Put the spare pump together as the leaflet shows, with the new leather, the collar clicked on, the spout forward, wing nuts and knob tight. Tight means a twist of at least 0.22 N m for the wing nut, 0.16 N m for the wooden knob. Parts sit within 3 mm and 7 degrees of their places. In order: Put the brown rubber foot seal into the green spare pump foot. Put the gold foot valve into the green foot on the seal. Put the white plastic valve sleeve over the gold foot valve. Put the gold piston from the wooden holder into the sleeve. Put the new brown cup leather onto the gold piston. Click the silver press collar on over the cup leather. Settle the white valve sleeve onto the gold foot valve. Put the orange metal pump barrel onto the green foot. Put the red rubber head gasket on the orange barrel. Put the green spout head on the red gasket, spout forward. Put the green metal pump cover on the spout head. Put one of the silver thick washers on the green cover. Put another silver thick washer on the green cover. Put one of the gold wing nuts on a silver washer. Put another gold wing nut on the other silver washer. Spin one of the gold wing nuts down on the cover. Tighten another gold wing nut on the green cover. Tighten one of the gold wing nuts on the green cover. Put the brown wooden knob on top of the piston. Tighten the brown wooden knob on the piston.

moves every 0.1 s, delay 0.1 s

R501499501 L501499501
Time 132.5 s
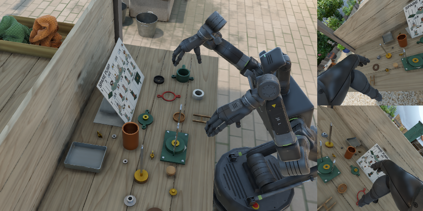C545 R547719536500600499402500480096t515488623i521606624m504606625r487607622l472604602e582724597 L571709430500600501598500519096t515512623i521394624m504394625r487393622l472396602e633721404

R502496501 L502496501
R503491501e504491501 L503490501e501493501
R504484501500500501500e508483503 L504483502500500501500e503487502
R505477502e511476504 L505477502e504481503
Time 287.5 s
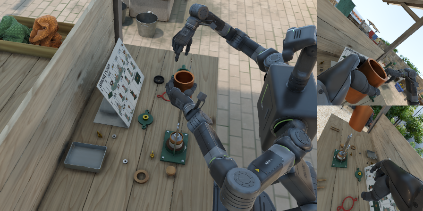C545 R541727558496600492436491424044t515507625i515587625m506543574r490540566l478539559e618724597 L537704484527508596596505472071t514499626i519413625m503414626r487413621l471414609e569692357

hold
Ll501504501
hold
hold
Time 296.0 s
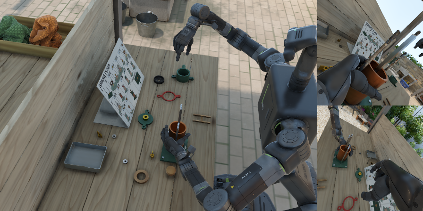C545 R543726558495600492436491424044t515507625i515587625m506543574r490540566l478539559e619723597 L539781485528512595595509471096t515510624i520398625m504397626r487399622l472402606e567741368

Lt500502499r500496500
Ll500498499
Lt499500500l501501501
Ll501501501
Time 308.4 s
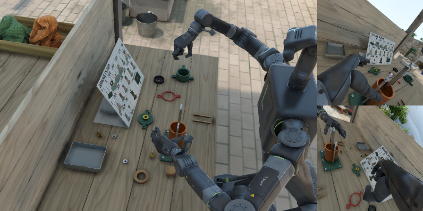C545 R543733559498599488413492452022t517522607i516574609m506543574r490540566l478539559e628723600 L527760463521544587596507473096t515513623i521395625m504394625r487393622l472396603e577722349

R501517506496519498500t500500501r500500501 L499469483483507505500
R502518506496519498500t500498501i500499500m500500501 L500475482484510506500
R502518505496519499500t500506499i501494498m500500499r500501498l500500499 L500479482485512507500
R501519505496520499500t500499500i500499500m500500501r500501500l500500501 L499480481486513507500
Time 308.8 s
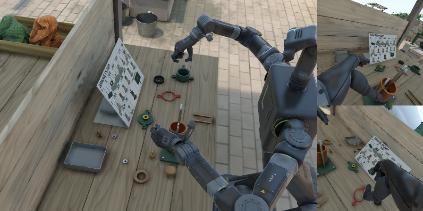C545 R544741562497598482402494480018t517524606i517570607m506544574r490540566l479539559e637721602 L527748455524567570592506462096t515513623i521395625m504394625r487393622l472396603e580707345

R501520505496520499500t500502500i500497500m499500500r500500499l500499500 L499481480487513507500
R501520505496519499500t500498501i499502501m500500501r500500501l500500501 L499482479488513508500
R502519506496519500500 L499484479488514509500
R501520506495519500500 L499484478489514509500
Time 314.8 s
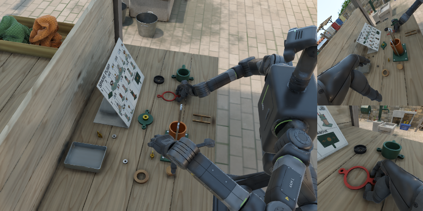C545 R543812574446584498495499600017t518525606i517569608m506544574r490540566l479539560e639759586 L521725406498600508539509409096t515513623i521395625m504394625r487393622l472396603e590701339

Rt499499501
Ri500500501
Rr499499500
Rt499504500i500496500
Rt500505500i501495500
hold
Ri500495500
Ri500496500r501501500
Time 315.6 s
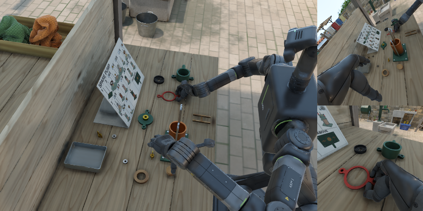C545 R543812574446584498495499600011t518529606i518565607m506544574r489540566l479539560e639759586 L521725406498600508539509409096t515513623i521395625m504394625r487393622l472396603e590701339

Rt499502500i500496500
Rt499503500i500496500
Rt499504500i500496500
Ri500496501
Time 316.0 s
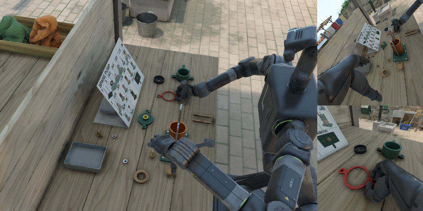C545 R543812574446584498495499600006t518531606i518560607m506544574r490540566l479539560e639759585 L521725406498600508539509409096t515513623i521395625m504394625r487393622l472396603e590701339

Rt499504501i500496501
Rt499499500i500500501
Rt500503498i501497498m500500499r500500499l500500499
Rt500504497i501496497m500500497r500500497l500500498
R501498500t500505498i501495498l500500497
R502492500t500505498i501494498m500500497r500500497
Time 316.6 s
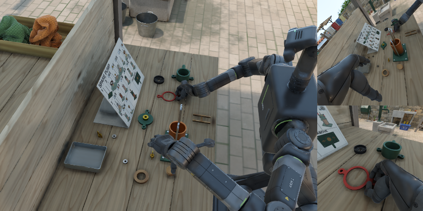C545 R543812574446584498495499600003t518533606i519558608m506544573r490541565l479539559e639759585 L521725407498600508539509409096t515513623i521395625m504394625r487393622l472396603e590701339

R501482501t500506498i501493497m500500497r499500497l500500498e500490507
R500472500500499500500t500507497i501492496m500500497l501501498e499486510
R496465493500494500500t500508496m500500497r500500497l501501498
R491464483500488500500m500500497l501501498
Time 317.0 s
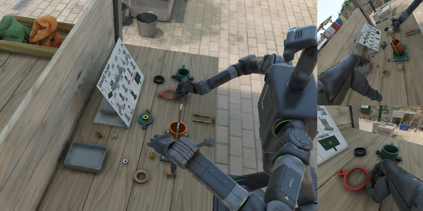C545 R544806574446584497494499600003t518533607i519558608m507544569r490540561l479540556e639755588 L521725407498600508539509408096t515513623i521395625m504394625r487393622l472396603e590701339

R486462475500484500500m500500497r500501497l500500498
R485460471500482500500m500500497l500500498
R486458469500482500500
R488457469500483501500t501508496m500501498r500501498l500501498e485489505
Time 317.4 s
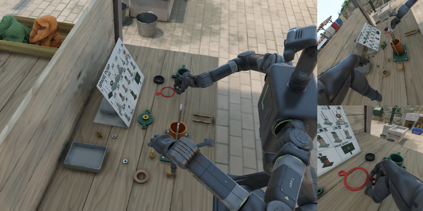C545 R539791564448584487475499597003t518533607i518558608m507544565r490541558l479540553e636751590 L521725407498600508539509408096t515513623i521395625m504394625r487393622l472396603e590701339

R489458470500483501500e483489503
R490457470501483500500e482489503
R492457470500483500500t501509495i502490494m500500499r499501499
R493457469500482500500t501508496i502492495
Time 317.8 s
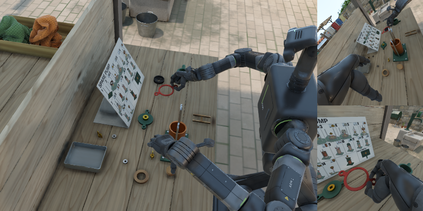C545 R535774551452584476453498588003t518533607i518558608m507545563r490542557l478541551e629747592 L521725407498600508539509409096t515513623i521395625m504394625r487393622l472396603e590701339

R495458468500482500500i502491495
R497457467500481500500i502492495
R500458466499481500500i501491495
R502459464499481500500t501510495i501490494 L501499500
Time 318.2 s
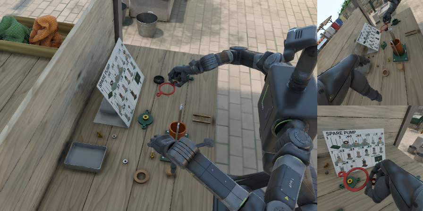C545 R533757538460585465432498573003t518533607i519558608m507545563r489543556l478541551e620744591 L521725407498600508539509408096t515513623i521395625m504394625r487393622l472396603e590701339

R504461462499481500500t502512494i502488493e472489493
R506463459499481500500t502514493i503487492e470488491
R508468457499481500500t502515491i503486491
R508473455499481499500t501514492i502487492
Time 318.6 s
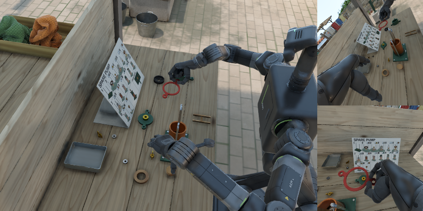C545 R536739520472584454413499550003t518533607i518557608m507545563r489543556l478541551e606739586 L521725406498600508539509409096t515513623i521395625m504394625r487393622l472396603e590701339

R509477452500481499500t501515491i503486491
R508479449500481500500t501517490i503485490
R508492451499483500500t501515492i503487492
R506510458499487500500t501516491i503486491
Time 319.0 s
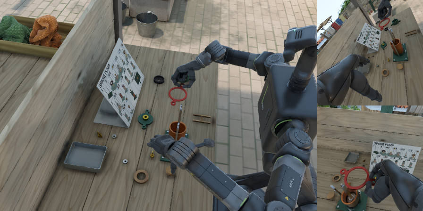C545 R540731502484585449404499528003t519533607i519557608m507545563r489543556l478541551e595737579 L521725406498600508539508408096t515513623i521395625m504394625r487393622l472396603e590701339

R504528476499492500500t501515492i503487492
R502537496t500510495i502491495r500501499l500501499
R501536508t500509495i502492495
R501529507500500500500i501493496
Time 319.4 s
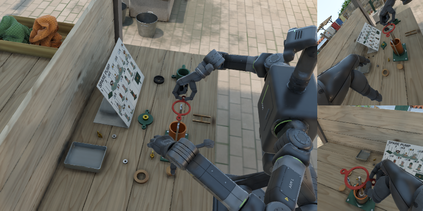C545 R541740491492584447401500515003t519533607i518557608m507545563r489543556l478542551e594743574 L521726406498600508539509409096t515513623i521395625m504394625r487393622l472396603e590701339

R501518503
Rt501508496
hold
hold
